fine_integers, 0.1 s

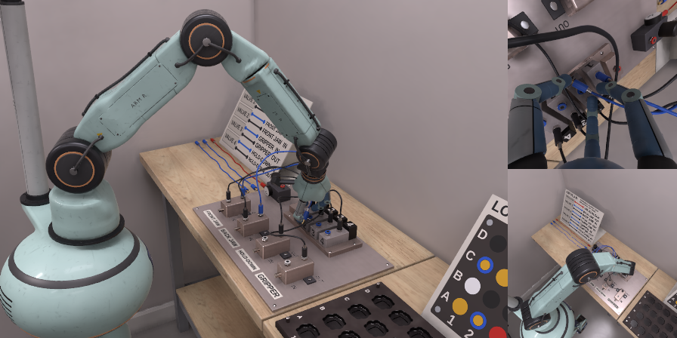R 513 -162 76, 28 38 -88, 88 26 40, 33, tips 0 -43 147, 13 8 147, -13 8 147. Camera -279 -1015 755, 53 73 -44, 81 -59 -2
51305,-16236,7634,17361,24893,7661,3342,0,-4332,14698,1328,769,14694,-1346,758,14704

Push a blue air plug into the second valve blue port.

51358,-16199,7520,17368,24896,7658,3351,0,-4349,14697,1319,797,14691,-1366,761,14704
